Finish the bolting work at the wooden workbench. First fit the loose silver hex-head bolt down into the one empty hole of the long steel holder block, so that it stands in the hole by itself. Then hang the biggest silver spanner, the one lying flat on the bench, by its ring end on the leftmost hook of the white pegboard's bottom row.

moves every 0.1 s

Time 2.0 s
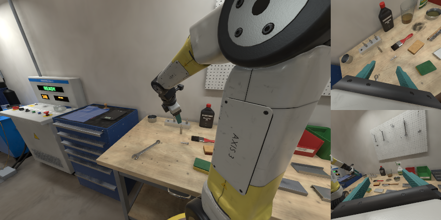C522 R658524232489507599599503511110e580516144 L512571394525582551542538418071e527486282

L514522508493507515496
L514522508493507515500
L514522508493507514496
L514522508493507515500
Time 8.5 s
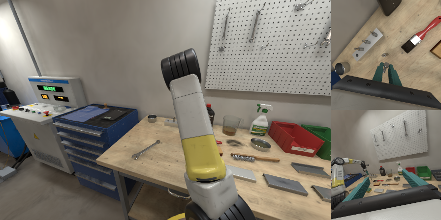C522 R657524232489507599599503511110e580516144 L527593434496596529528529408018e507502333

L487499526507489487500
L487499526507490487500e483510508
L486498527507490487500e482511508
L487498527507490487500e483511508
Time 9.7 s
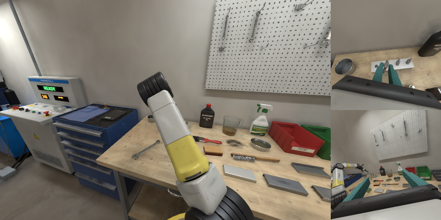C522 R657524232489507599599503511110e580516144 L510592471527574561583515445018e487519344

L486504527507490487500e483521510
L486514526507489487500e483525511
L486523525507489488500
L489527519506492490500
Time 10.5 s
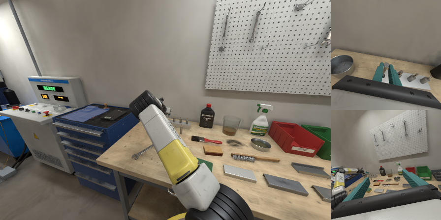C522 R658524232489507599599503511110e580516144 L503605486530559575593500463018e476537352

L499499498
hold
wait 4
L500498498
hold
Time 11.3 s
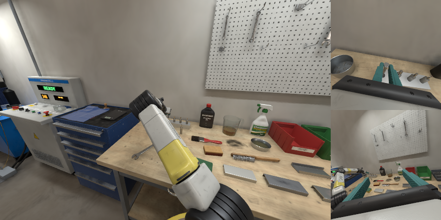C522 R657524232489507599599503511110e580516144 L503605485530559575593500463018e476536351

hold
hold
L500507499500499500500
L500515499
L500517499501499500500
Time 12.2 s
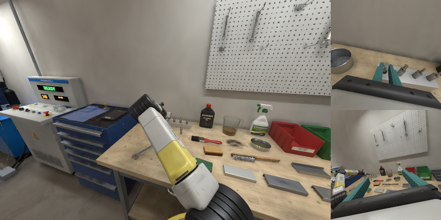C522 R657524232489507599599503511110e580516144 L503616485529559575593500464018e474541353

L500510498
L500507499
L499504499
hold
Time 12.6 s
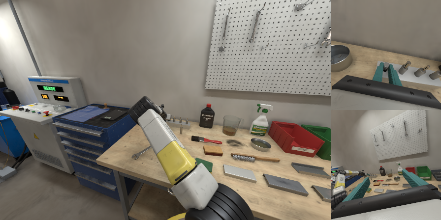C522 R658524232489507599599503511110e580516144 L503619485529559575593500464018e474543354

hold
hold
L500499499500500500516
hold
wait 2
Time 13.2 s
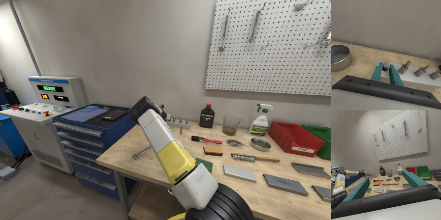C522 R658524232489507599599503511110e580516144 L503620485529559575593500464024e474543354

L499499499
hold
L499498498
L497492493
L495484486500500500506
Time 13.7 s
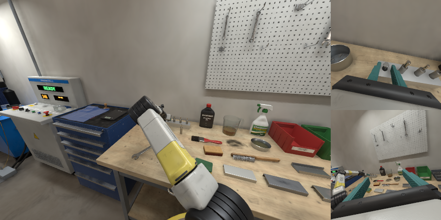C522 R658524232489507599599503511110e580516144 L503619484529559575593500464034e473542353

L491473477
L489468472
L492478481
L498492493
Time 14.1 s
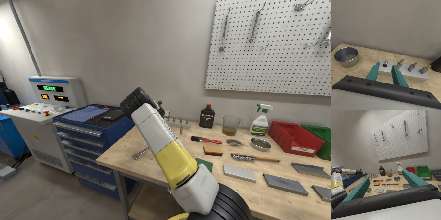C522 R657524232489507599599503511110e580516144 L499608475529559575593500464040e471532344

hold
hold
hold
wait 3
L498499499
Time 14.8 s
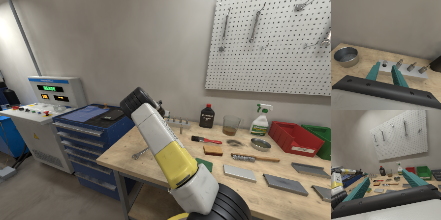C522 R658524232489507599599503511110e580516144 L499608475529559575593500464040e470532344

hold
hold
hold
L491496479497503501500e490494485
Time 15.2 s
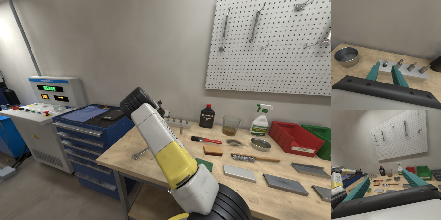C522 R658524232489507599599503511110e580516144 L499608474529560575593500463040e470532344

L483493458494506503500
L479493449493508505500
L481497449493509505500
L481502449492509505500e498480472
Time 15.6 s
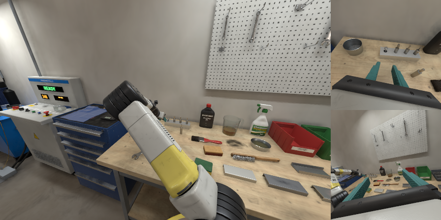C522 R658524232489507599599503511110e580516144 L490606453532569565588503453040e465525330

L480506449491509505503e514472480
L481507449491509504500e525469486
L480507449492509504500e525472488
L480507449492509505500e523477490
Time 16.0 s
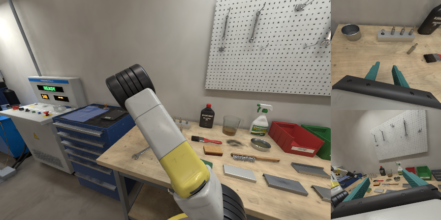C522 R658524232489507599599503511110e580516144 L482609431535578552581503442043e472513322

L479507449491509505500e520481491
L479507449491509505500e518484492
L480510450491509505500e516487494
L484517460493507504500e511494501
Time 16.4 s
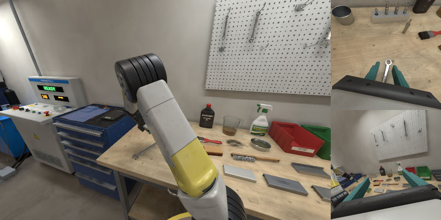C522 R658524232489507599599503511110e580516144 L473613411534586538573501432043e480506319

L489526472495505503500e505501508
L494531485e500506513
L497530494e498509515
L499519498
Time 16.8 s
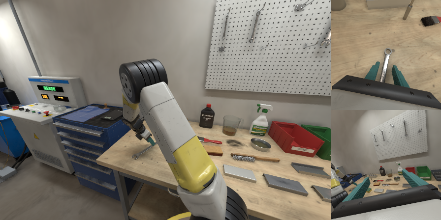C522 R658524232489507599599503511110e580516144 L471626405534588534571500430043e480508323

hold
L499500499
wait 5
L500500500
hold
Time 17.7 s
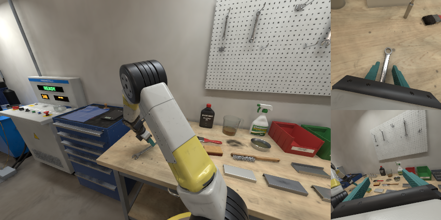C522 R658524232489507599599503511110e580516144 L471626405533588534571500430043e480508324

hold
hold
L499505499
L499511499499499500500e500504507
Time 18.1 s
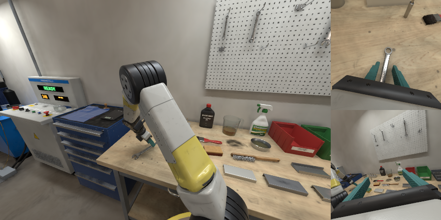C522 R658524232489507599599503511110e580516144 L471627405533588534571500430043e480509325

L499512499e501504508
L499510499500500500500e500504506
hold
L499501499
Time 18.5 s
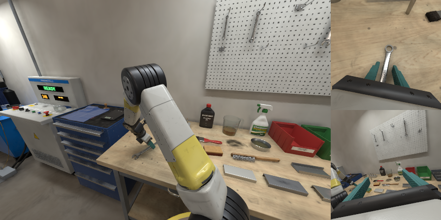C522 R658524232489507599599503511110e580516144 L471632405533588533571500430043e480510327

hold
L499500500500500500460
L499500500500500500460
L499499499500500500460
L499499499500500500460
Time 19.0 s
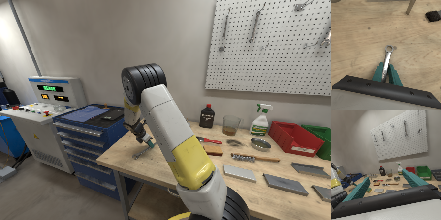C522 R658524232489507599599503511110e580516144 L471632405533588533571500430018e480510327

L499500499500500500480
hold
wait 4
L500477500e517488498
L502454501e532479494
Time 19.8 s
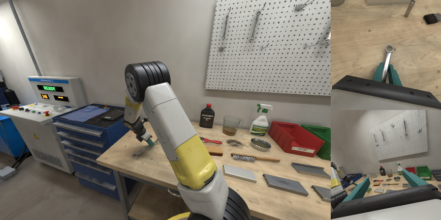C522 R658524232489507599599503511110e580516144 L472628405533588533572500430018e483509327

L509444504502500499500e533477489
L517448507504500498500
L525453511506500497500
L530457514507499496500
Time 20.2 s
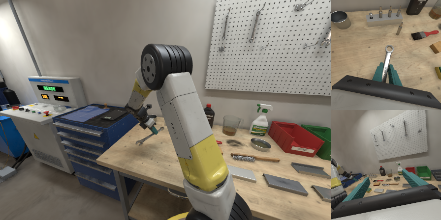C522 R658524232489507599599503511110e580516144 L480603409535585540572502431018e495499321

L533458515507499495500
L534458515507500495500
L533458515507500496500
L533458515507499496500
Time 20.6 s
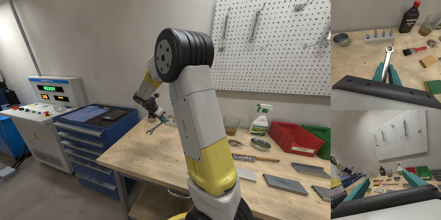C522 R658524232489507599599503511110e580516144 L496585416540578548573505432018e505494315

L534458515507499496500
L534458515507499496500
L533458515507499496500
L532458515508500496500
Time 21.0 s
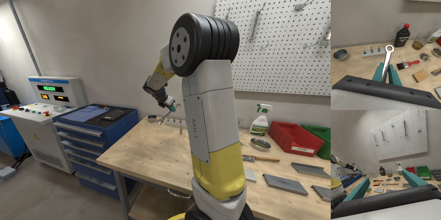C522 R658524232489507599599503511110e580516144 L511567423544570557574508434018e512491309

L533458516508500496500
L533458516507499495500
L533458515507499496500
L533457514508499496500
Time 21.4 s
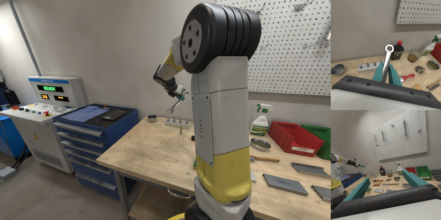C522 R657524232489507599599503511110e580516144 L526548430547560564576510435018e517489304

L533457514508499496500
L532457515507499496500
L532458515507499496500
L533458515507500496500
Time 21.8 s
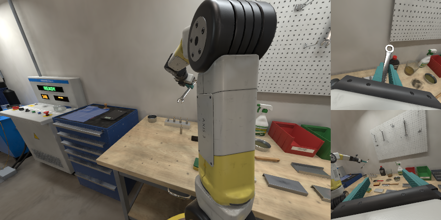C522 R657524232489507599599503511110e580516144 L541530437549550571577512438018e520488302

L533458515508500495500
L533458515508499495500
L532457514507499496500
L532457514507499496500
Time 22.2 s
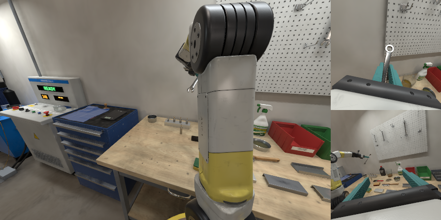C522 R657524232489507599599503511110e580516144 L556511444551540576578514440018e520488303

L532457515508499496500
L533457515508499496500
L532457514508499496500
L532457514508499495500
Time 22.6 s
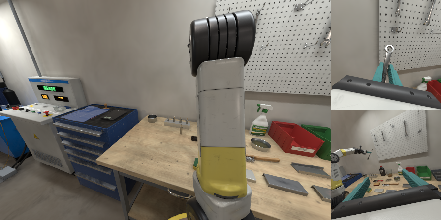C522 R657524232489507599599503511110e579516144 L571493450552528581580516443018e520490309

L531458514507499495500e497508524
L529462514506500496500
L520470515504500498500
L516481514502500499500
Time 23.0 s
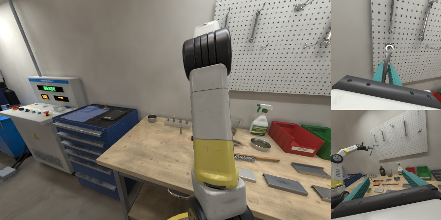C522 R657524232489507599599503511110e579516144 L583479457553520582581517444018e520494321

L507490509
hold
hold
hold
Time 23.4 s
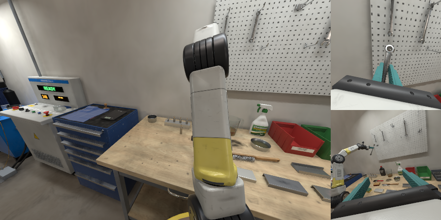C522 R657524232489507599599503511110e579516144 L584477458553519583581516444018e521496324

hold
L504498504
L508497508500499500500
L507501509
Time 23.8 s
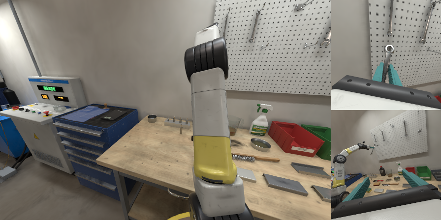C522 R657524232489507599599503511110e579516144 L587477461552520583582516445018e523497327

L504504508
L502506507502500499500
L502508506503500499500
L501510506505500498500
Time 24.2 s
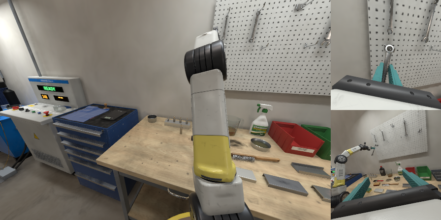C522 R657524232489507599599503511110e579516144 L589480464552516584582517445018e523498329

L501511507507500496500
L503510508508500494500
L504509509509499493500
L505507509510498492500
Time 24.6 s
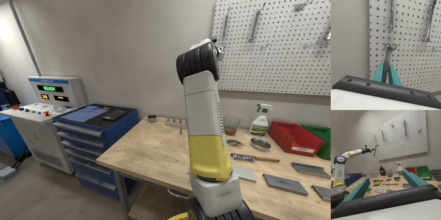C522 R657524232489507599599503511110e579516144 L591485468552501585584516449018e519499331

L506505509511498490500
L506503509511498489500
L505502509510498489500e483526530
L506501508510499489500e488528532
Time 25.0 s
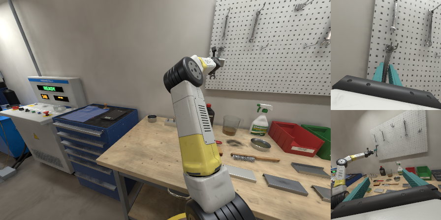C522 R657524232489507599599503511110e580516144 L594487473547480586588510454018e510508342

L507502508510499488500
L506503507509499488500
L506505504508500489500
L503503501506500493500
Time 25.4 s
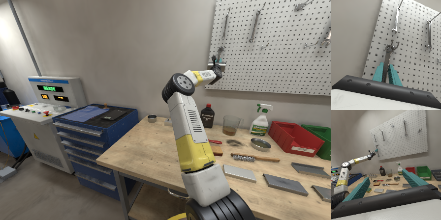C522 R657524232489507599599503511110e579516144 L597489476541461583590501456018e507521355

hold
hold
hold
L500500499500500500531
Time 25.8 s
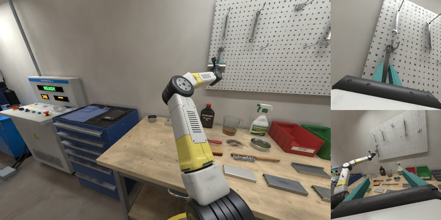C522 R657524232489507599599503511110e579516144 L597489476541460582590500456018e507523357

hold
hold
hold
hold
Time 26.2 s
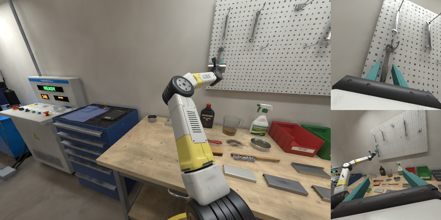C522 R657524232489507599599503511110e579516144 L597489476541460582590500456049e507524357

hold
L498498498
hold
L496500493
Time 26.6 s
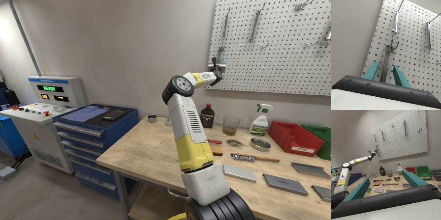C522 R657524232489507599599503511110e579516144 L597489475541460582590500456049e507523357

L492503482
L486505469500500500507
L481507458
L479510452500500500514
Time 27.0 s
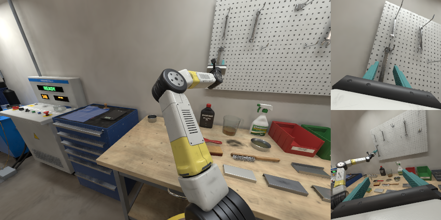C522 R657524232489507599599503511110e579516144 L590492460541460582590500456049e498517348

L480511450
L480510450500500500520e478479461
L480510450e480482460
L484508462e484489470
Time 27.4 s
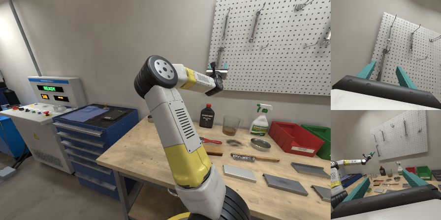C522 R657524232489507599599503511110e580516144 L582497439541461582590501456069e488508331

L492504482e493496487
Le499500498
hold
hold
hold
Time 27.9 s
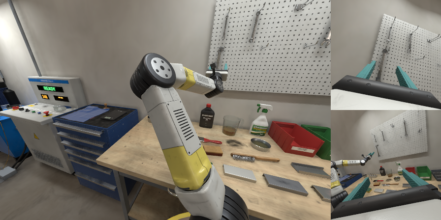C522 R657524232489507599599503511110e580516144 L581498437541460582590500456069e486507327

hold
L497498499
hold
hold
hold
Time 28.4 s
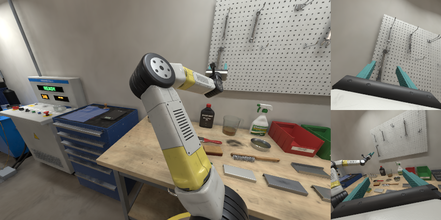C522 R657524232489507599599503511110e580516144 L581497437541460582590500456069e486507327

hold
hold
hold
hold
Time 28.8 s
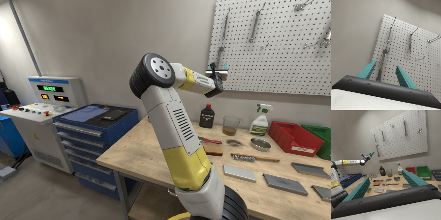C522 R657524232489507599599503511110e580516144 L581497437541460582590500456069e486507327

hold
hold
hold
hold
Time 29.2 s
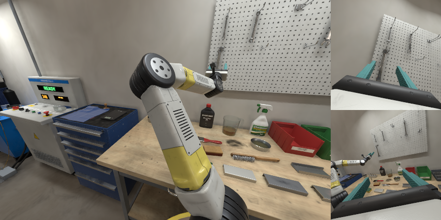C522 R657524232489507599599503511110e580516144 L581497437541460582590500456069e486507327

done
